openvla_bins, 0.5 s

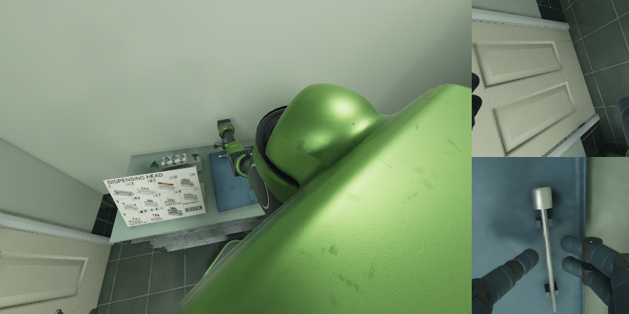R -60 -27 1089, -4 41 91, -22 -89 39, 21, tips 0 -20 145, 12 18 146, -12 18 146. L -571 597 569, -65 18 74, 65 63 42, 126, tips 0 75 145, 12 -74 147, -12 -74 147. Base. Head -52 55. Camera 919, 0 -57 -82

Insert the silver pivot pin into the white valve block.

128 130 131 127 128 128 33 128 130 128 128 126 128 128 126 128 128 128 128 128 128 128 255 128 128 128 128 128 128 128 128 128 128 128 128 128 128
